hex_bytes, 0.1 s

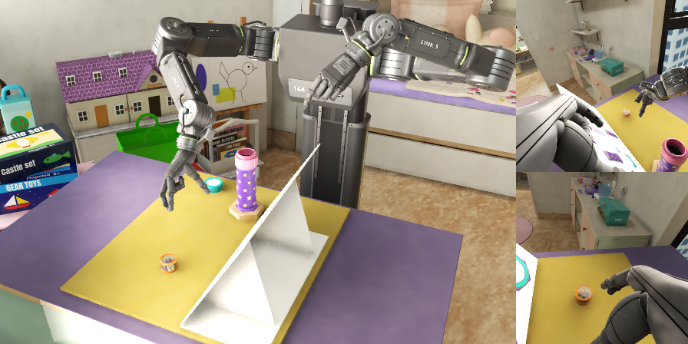R -164 717 1064, 34 88 -33, -87 16 -48, 81, tips 12 -10 103, 20 88 105, 5 89 105, -8 34 55, -18 33 50. L 132 481 1134, -41 87 29, 57 -1 82, 38, tips 12 -5 104, 13 -74 105, 5 -37 62, -9 -34 55, -19 -33 49. Base. Camera 868, 0 52 86, 100 0 0

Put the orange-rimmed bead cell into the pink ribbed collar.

7D08D88947A487E7D3000800800800800800800800800800800800800800800800800800800800800800882800800800800800800800800800800800800800800800800800800
